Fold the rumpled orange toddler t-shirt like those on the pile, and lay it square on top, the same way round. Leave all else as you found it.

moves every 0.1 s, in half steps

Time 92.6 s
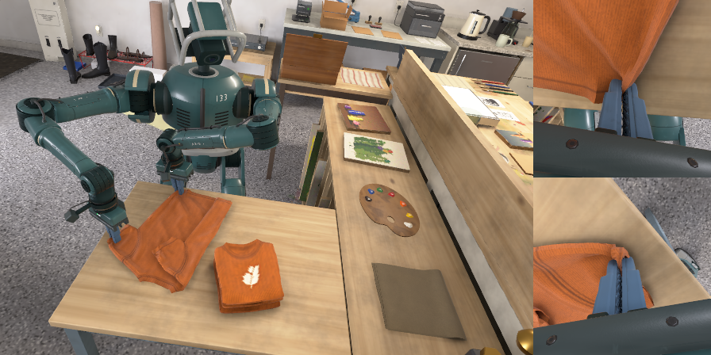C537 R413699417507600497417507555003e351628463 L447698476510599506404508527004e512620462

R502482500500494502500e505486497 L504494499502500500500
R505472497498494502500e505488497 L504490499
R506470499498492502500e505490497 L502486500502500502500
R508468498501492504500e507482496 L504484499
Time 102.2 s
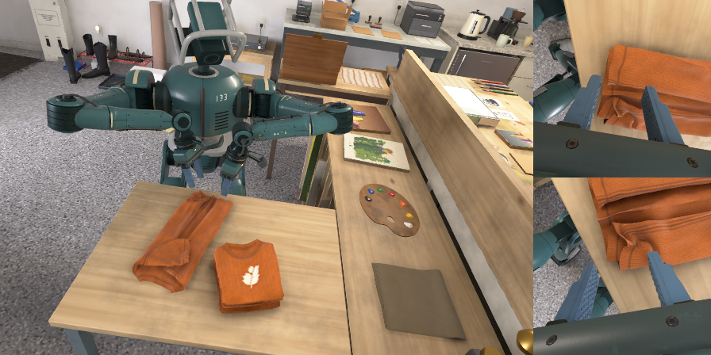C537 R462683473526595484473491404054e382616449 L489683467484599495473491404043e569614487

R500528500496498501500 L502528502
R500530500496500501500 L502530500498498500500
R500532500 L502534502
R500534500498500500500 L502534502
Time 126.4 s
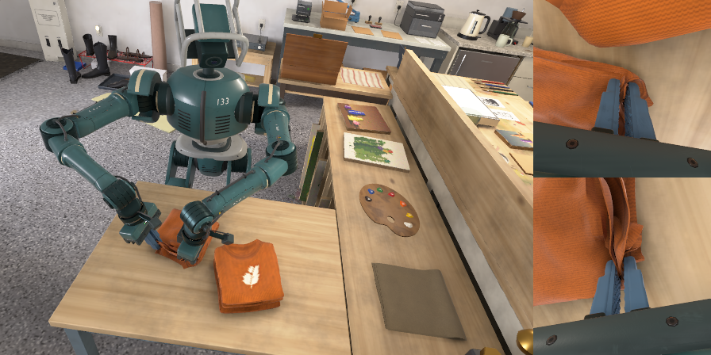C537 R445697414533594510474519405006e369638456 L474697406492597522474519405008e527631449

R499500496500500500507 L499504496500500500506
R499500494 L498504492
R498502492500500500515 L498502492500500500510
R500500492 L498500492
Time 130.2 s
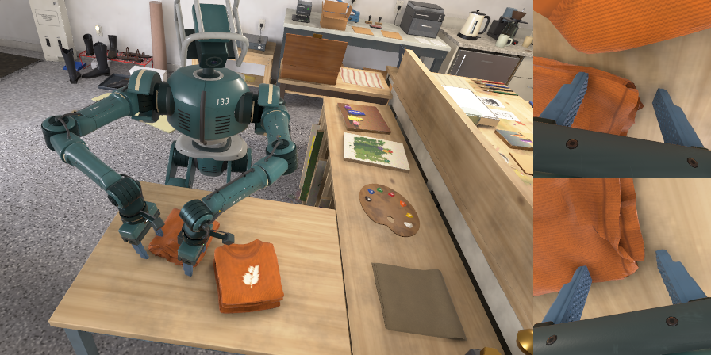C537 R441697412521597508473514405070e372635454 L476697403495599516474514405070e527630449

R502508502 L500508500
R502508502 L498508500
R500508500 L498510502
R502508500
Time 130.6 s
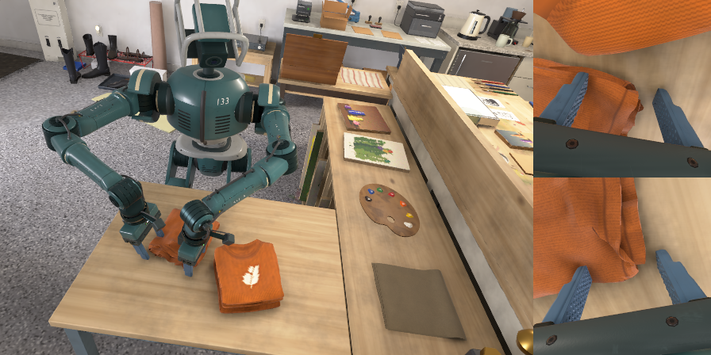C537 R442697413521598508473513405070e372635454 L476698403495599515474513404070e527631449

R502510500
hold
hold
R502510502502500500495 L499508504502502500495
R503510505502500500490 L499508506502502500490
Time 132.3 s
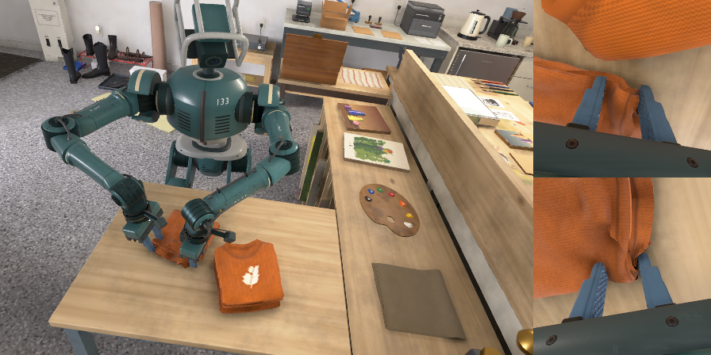C537 R443698416521597510473516405034e371636455 L476698406496598518474516405034e529631450

hold
hold
R502510510
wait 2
R504510511506498499495 L502510510506502499494
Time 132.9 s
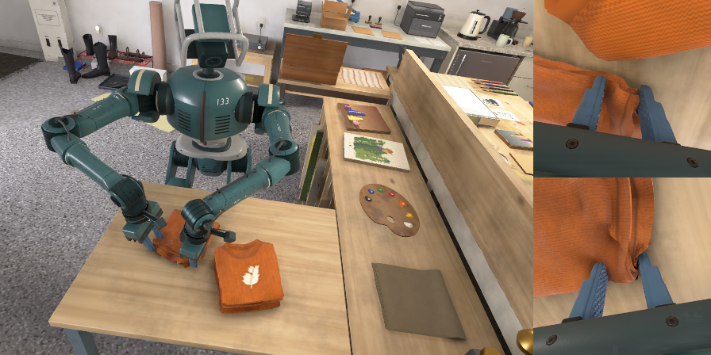C537 R443698416522597512473517405034e371636455 L476698407496598519474517405034e529631449

R505510513506498499490 L504510511506502499490
R505510515510500498500 L503510514508500498500
R503508514512500497494 L503508512512500497493
R503508514514500497500 L502510510513500495500
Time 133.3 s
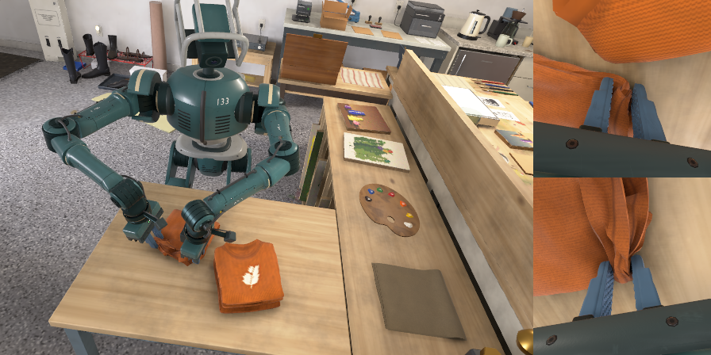C537 R443698418523596515473521406019e371637455 L477698408497597523474522406019e528632449

R504508509516500497494 L502508510513500495494
R504510511516498497500 L504510509515500495500
R504508509514498497494 L504510507515500495494
R504510511510500498500 L504510507
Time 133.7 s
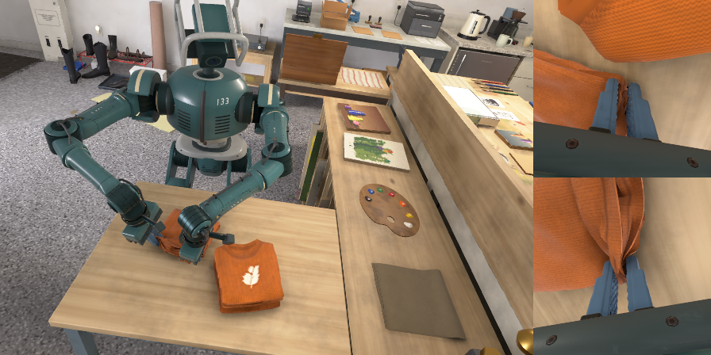C537 R443698418525594523474529408011e373638454 L477698409499595531474530408011e524633449

R502510508506500499500 L504510507504500499500
R501510506504500499495 L503512505502500500495
R501510506502500502495 L503512503502500500495
hold
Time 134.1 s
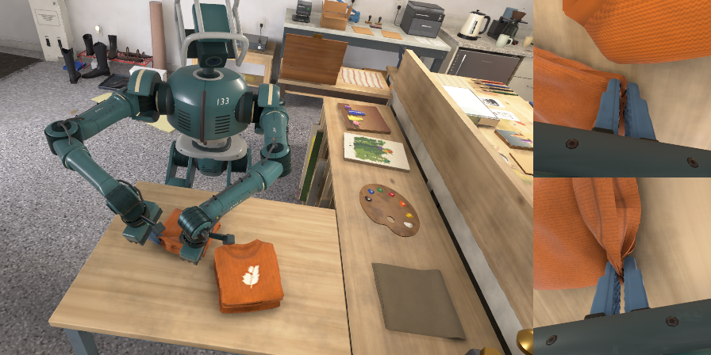C537 R444698419526593526474532409006e373639454 L477698410499594534475532409007e524634449

L502510502
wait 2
R501500504498498500500 L502502502498500498500
R501490504495498503500 L503490503494502499500
R501480504491498504500 L503478505490502500500
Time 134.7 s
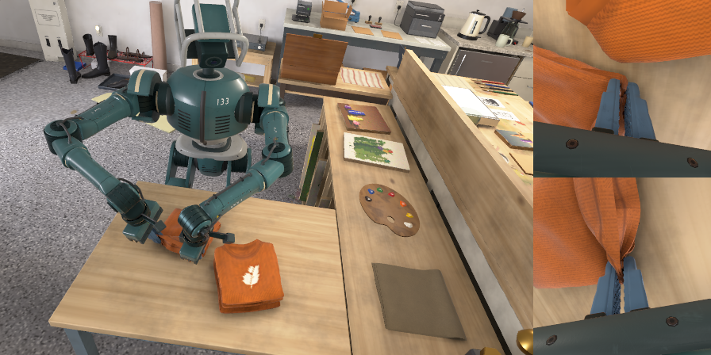C537 R444697420525594524474530408006e372638454 L477697410500595532474531408007e525633449

R501470504489498504500 L503470505488500501500e529468504
R499462506488500503500 L503464505486500503500e532462505
R499460506486500503500 L501460506486500503500e535466509
R501460506487500505500 L502460508487500505500e535470509
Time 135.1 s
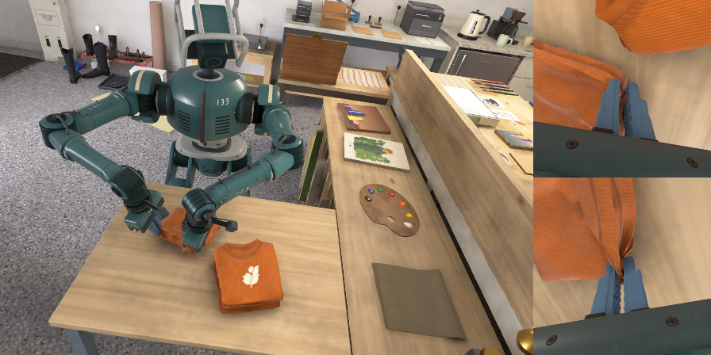C537 R444690421523596516474521406006e370633455 L478690412498597523474521406007e532626450

R502460508487500505500 L502460508487500505500
R502464508487500505500 L504464507486500503500
R502466508488500503500 L502464508488500503500
R502472508490500502500 L502470508491500504500
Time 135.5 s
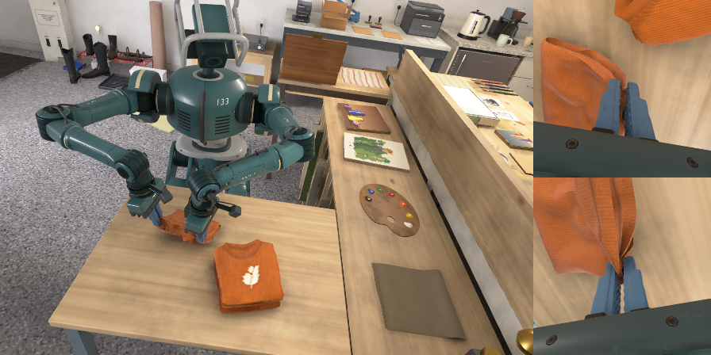C537 R444682422520598507474512404006e368628456 L478682413496599513473511404007e538620452

R501476506492500502500 L501476506493500504500
R501486504495500503500 L503488503494500501500
hold
hold
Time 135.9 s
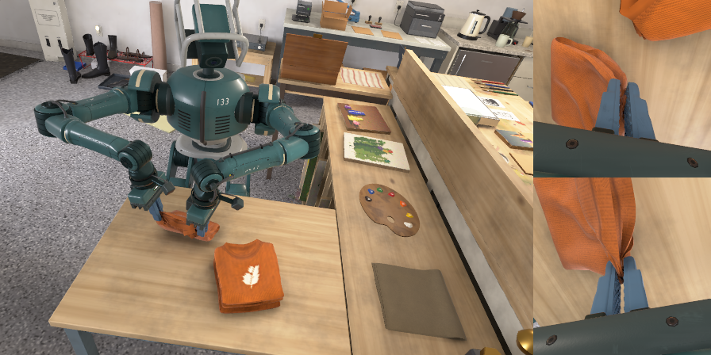C537 R445678423518598502474507404006e368625457 L479678414494599509473507404007e541618454

R500502500 L500500500
hold
hold
R501488504496500501500 L501488504496500501500
R500474510494500501500 L502474508494500501500
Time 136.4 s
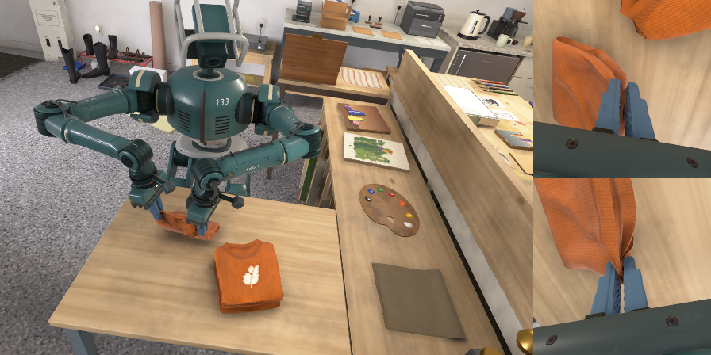C537 R445677424518598501473506404006e368625457 L479677414494600507473506404007e542618454

R501462514490500502500 L503462512493500504500
R501460514490500502500 L501460514491500504500
R503458514490500502500 L503458514489500504500
R503456514488500503500e500466508 L505456513489500504500e522470516
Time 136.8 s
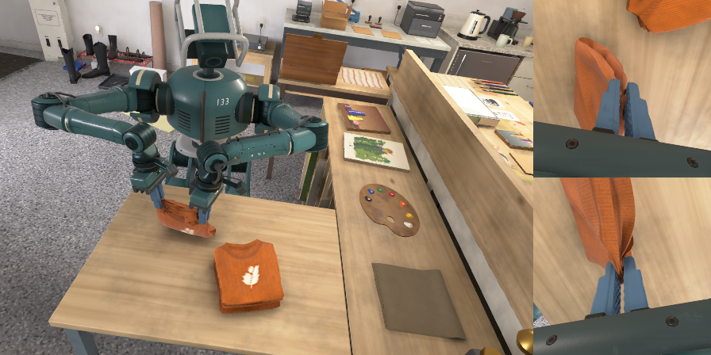C537 R445668427517598494473499404006e367620458 L479668417491600500473498404007e546614456

R505454513487500505500 L504452511489500504500
R505452513487500505500 L505450513486500503500
R507448513485500505500 L509448512484500503500
R509444512480500504500 L511444512481500506500
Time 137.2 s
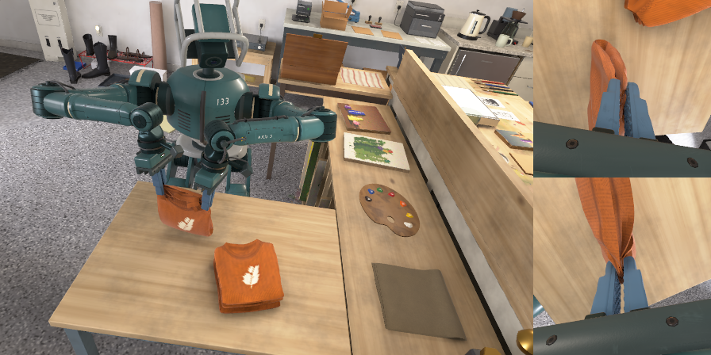C537 R446659429514598485474489404006e367613460 L480659420489599492473489404007e551608461

R512444510478500505500 L512444510479500507500
R511448506479500507500 L513446505479500507500
R514458499479496507500 L514458497481498506500e528480527
R520472488481494506500 L518472488481494506500
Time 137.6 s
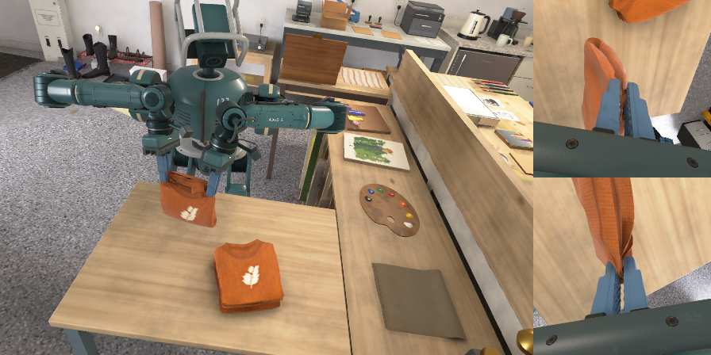C537 R449647430510594468476471407006e370606461 L483647420484595475475472407007e558604466

R529482465482492504500 L531482475482490504500
R540486446484488503500 L545488462484488503500
R550490436486486503500 L553490452486488503500
R553492431484486503500 L554492447486488503500
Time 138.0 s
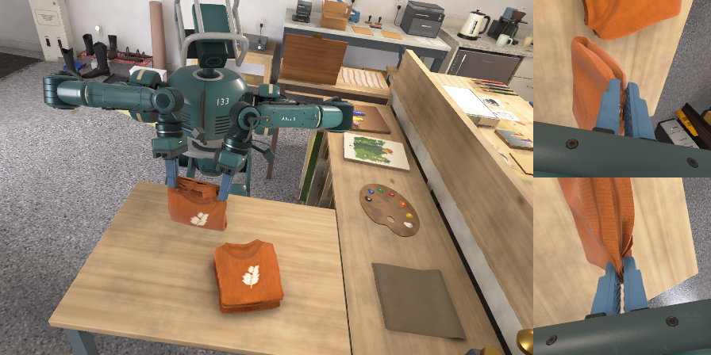C537 R458645419511591459485461409005e378604458 L493645412484592463484461409007e564604470

R551494432484488501500 L553494450484486501500
R548496437484488499500 L552496454484486501500
R548498439484486499500e541500489 L548496455484486501500
R548498439484486501500 L548496455484486501500
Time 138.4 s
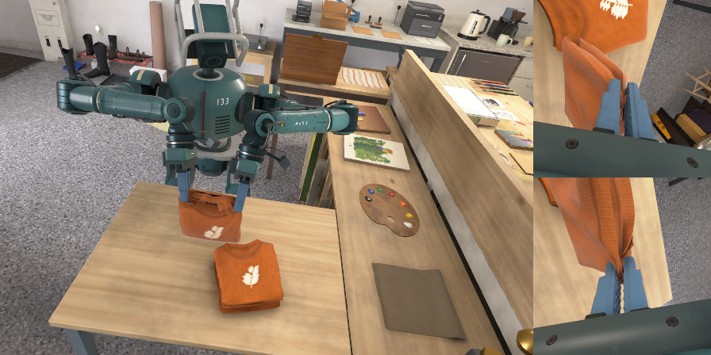C537 R468644405514586451493451413005e388605455 L503644402488587452493451413006e568607473

R547496441484486501500 L546496457484486501500e515502513
R547496441484486499500 L546496457486486501500
R545498441485486499500 L544496458486488501500
R545500443485488499500 L544500458486488501500
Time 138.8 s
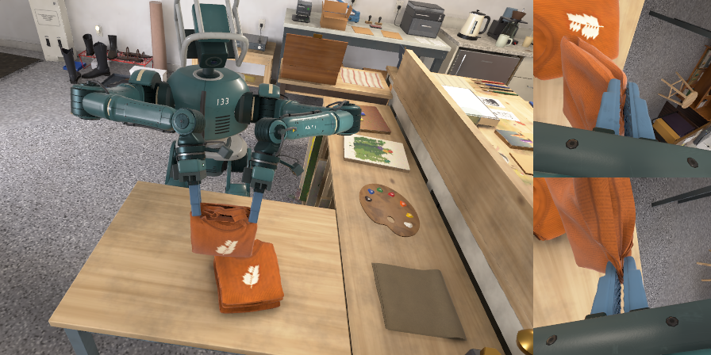C537 R478643393518581444502443418005e397606452 L513643393492581442501442418006e571608475

R546500445485488497500 L542500458484488499500
R544500446485488497500 L541498461485488499500
R540502448485488499500 L539500463485488499500
R540502450485488499500 L539500463488488501500
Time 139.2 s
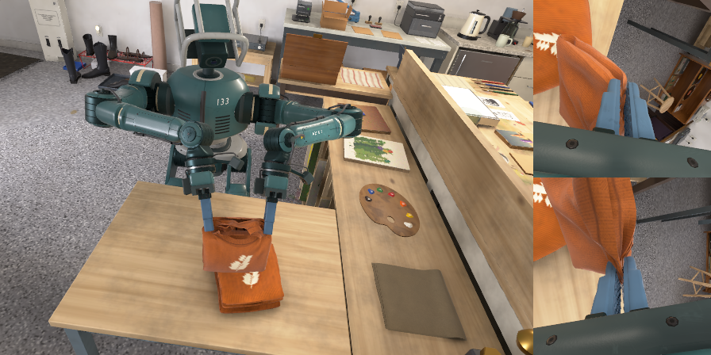C537 R486643384523575438507435424005e406609451 L521643386497576435507435424006e573611476

R539500453487488499500 L536500466487488499500
R537500453487490497500 L534498466487490499500
R534500456489490496500 L532500469487490499500
R532502458489490498500 L531500471489490498500
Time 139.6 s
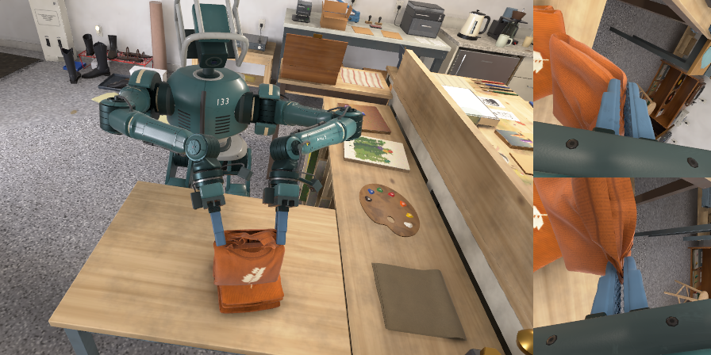C537 R495643373530569434512429431005e415613451 L529644378504569428512428431006e574612475

R531500463489492498500 L527500474491492498500
R530500467489492498500 L525498474491492498500e498498498
R526500470491494498500 L524498477492492500500
R521498473493494497500 L519498482492494500500
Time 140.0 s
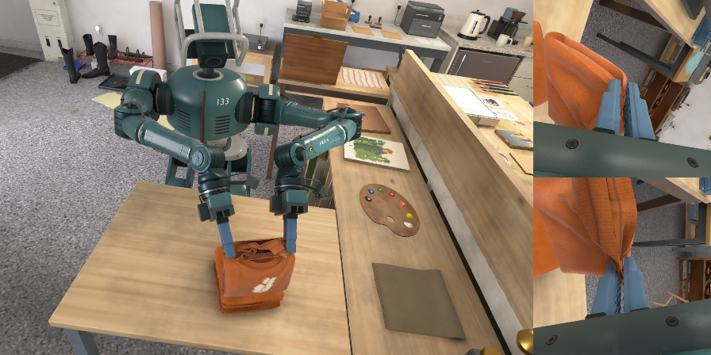C537 R500643366534564432515424436005e423617451 L534643373509565425515425436006e573613475

R513498485 L512500489
R505500495
R500500500498500500500
hold
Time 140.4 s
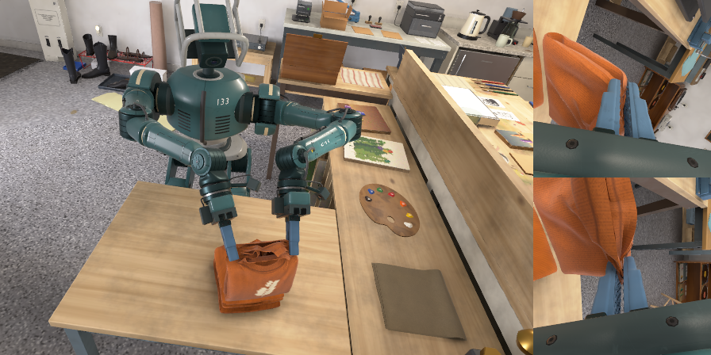C537 R501643365535563431515423438005e426618452 L535643372510564424515424437006e573613475

hold
hold
hold
hold
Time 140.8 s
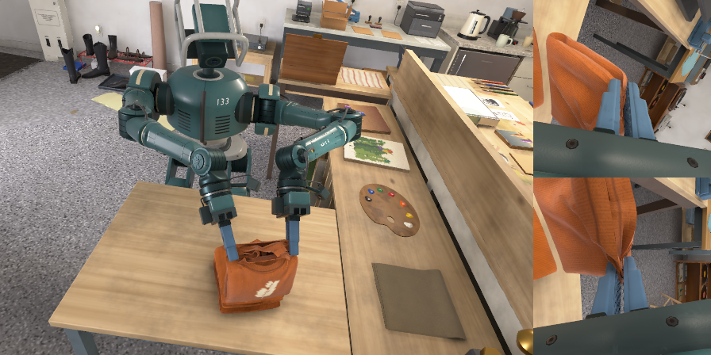C537 R501643365535563431515423438005e426618452 L535643372510564424515424437006e573613475

hold
hold
hold
hold
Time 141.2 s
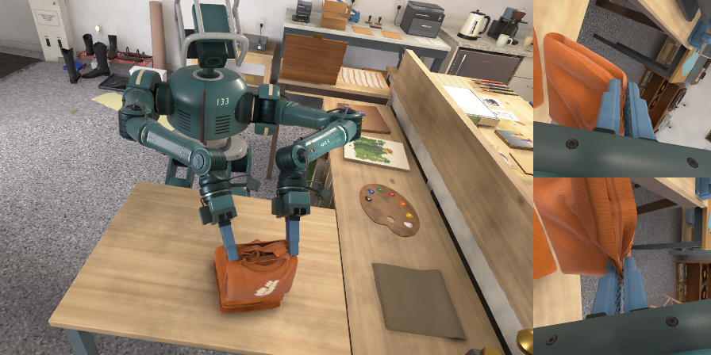C537 R501643365535563431515423438005e426618452 L535643372510564424515424437006e573613475

hold
hold
R499508496 L500508498498500500500
R499518494498500498500 L497518497496498501500
